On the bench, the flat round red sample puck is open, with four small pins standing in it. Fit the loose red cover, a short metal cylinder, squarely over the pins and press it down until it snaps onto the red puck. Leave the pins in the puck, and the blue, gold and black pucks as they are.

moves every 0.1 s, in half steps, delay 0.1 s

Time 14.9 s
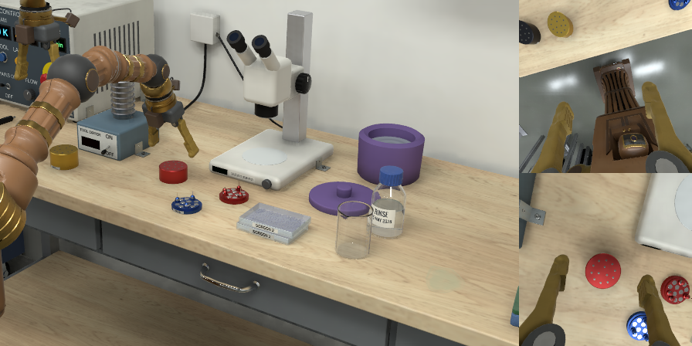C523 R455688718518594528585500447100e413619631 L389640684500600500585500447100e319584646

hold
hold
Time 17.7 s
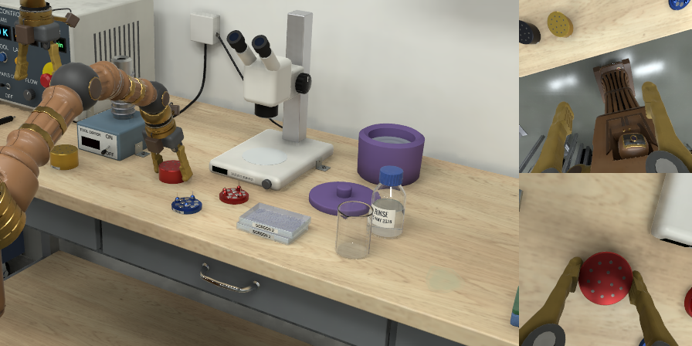C523 R455703718518594529585500447066e414624633 L389640684500600500585500447100e319584646

R497498492
hold
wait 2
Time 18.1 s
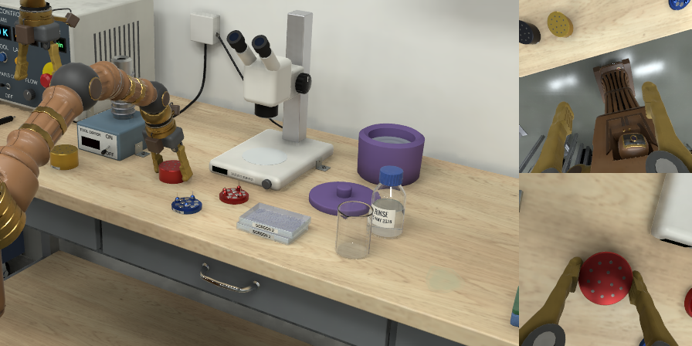C523 R455703718518594529585500447066e414624633 L389640684500600500585500447100e319584646

R495480493
R498462490
R509432487
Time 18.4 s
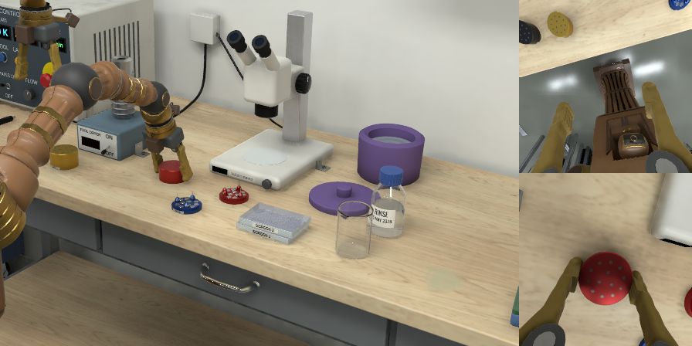C523 R455703718518594529585500447066e414624633 L389640684500600500585500447100e319584646

R524414476
R551416460
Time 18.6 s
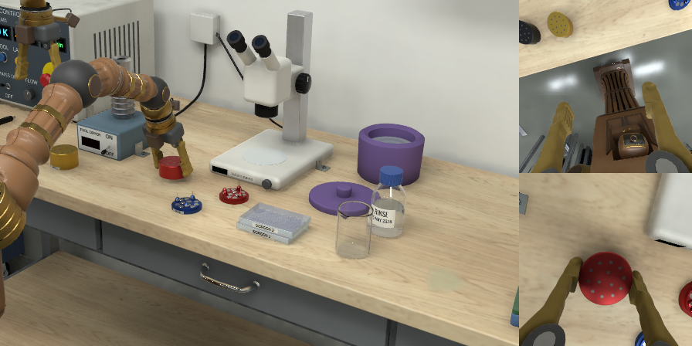C523 R455699717518594529585500447066e414622632 L389640684500600500585500447100e319584646

R576428447
R597452434
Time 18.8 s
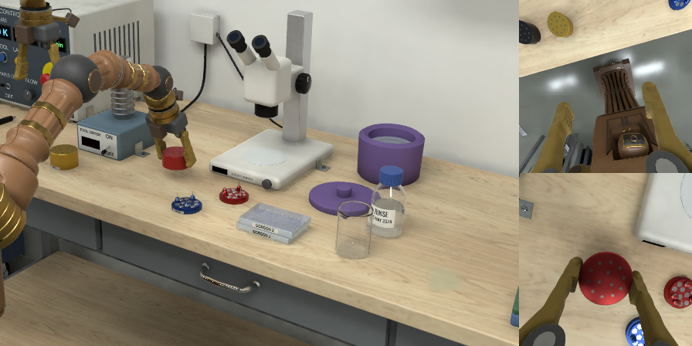C523 R458692716518594529585500447066e415619630 L389640684500600500585500447100e319584646

R608472427
R611486424
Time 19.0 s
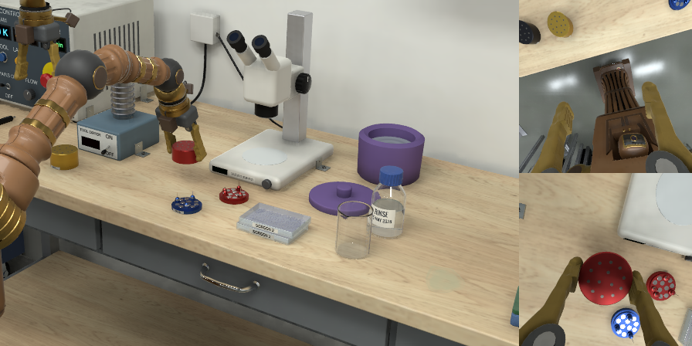C523 R465688711517594529585500448066e419616626 L389640684500600500585500447100e319584646

R611496424
R601500429
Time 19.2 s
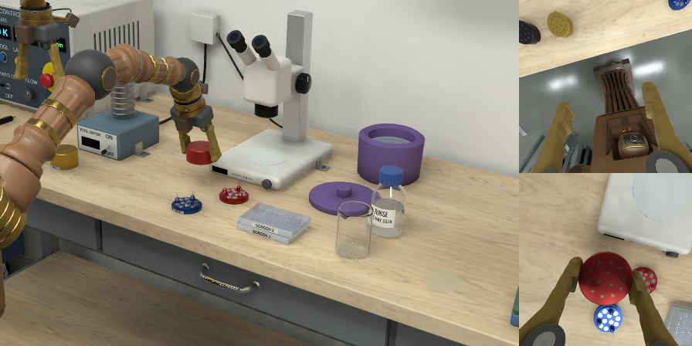C523 R472686707517594529585501448066e424615623 L389640684500600500585500447100e319584646

R589500437500502497500
R567500450
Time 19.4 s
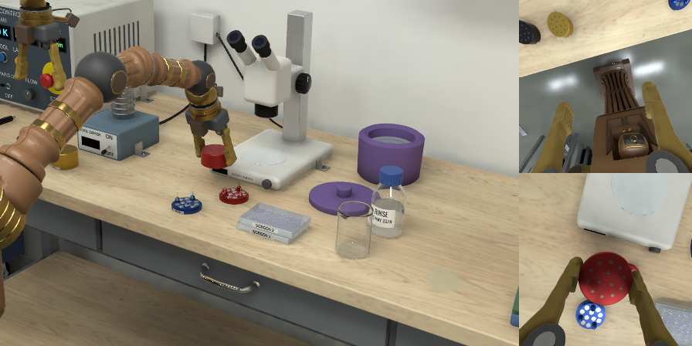C523 R483686701517594529585501448066e429615620 L389640684500600500585500447100e319584646

R547498461
R525498474
